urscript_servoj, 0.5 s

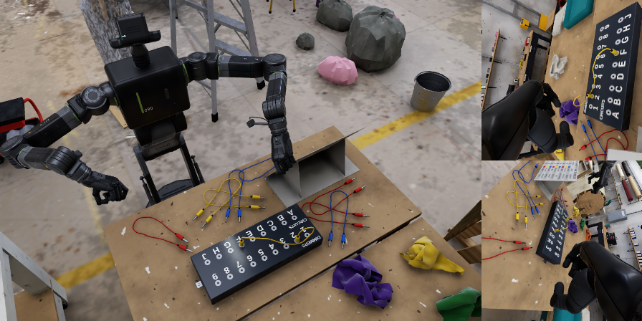R joints 59 75 -40 115 98 -68 -46, 436 -299 334, 41 -11 -91, 26 97 0, 17, tips 17 25 106, 17 69 107, 6 43 74, -10 40 66, -21 39 60. L joints 97 55 -87 91 74 -60 -8, 593 304 334, 27 32 -91, -77 64 0, 16, tips 17 -25 106, 17 -69 108, 6 -44 75, -10 -40 66, -21 -39 59. Torso joints 384. Base. Camera 1247 -206 1365, -57 28 -77, 47 88 -3
servoj([1.0369, 1.3034, -0.7057, 2.0053, 1.7040, -1.1859, -0.8111]) # right
rq_move(211) # right
set_thumb([0.017, 0.025, 0.106]) # right
set_index([0.017, 0.069, 0.107]) # right
set_middle([0.006, 0.043, 0.074]) # right
set_ring([-0.010, 0.040, 0.066]) # right
set_little([-0.021, 0.039, 0.060]) # right
servoj([1.6905, 0.9556, -1.5153, 1.5805, 1.2890, -1.0393, -0.1426]) # left
rq_move(212) # left
set_thumb([0.017, -0.025, 0.106]) # left
set_index([0.017, -0.069, 0.108]) # left
set_middle([0.006, -0.044, 0.075]) # left
set_ring([-0.010, -0.040, 0.066]) # left
set_little([-0.021, -0.039, 0.059]) # left
set_torso([0.384])
set_base([0.000, 0.000, 0.0000])

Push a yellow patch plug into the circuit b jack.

servoj([1.0362, 1.3019, -0.7061, 2.0024, 1.7031, -1.1855, -0.8133]) # right
rq_move(210) # right
set_index([0.017, 0.069, 0.108]) # right
set_ring([-0.010, 0.041, 0.066]) # right
set_little([-0.022, 0.039, 0.059]) # right
servoj([1.6905, 0.8585, -1.5434, 1.7867, 1.0250, -1.2840, 0.4823]) # left
rq_move(211) # left
set_ring([-0.010, -0.041, 0.065]) # left
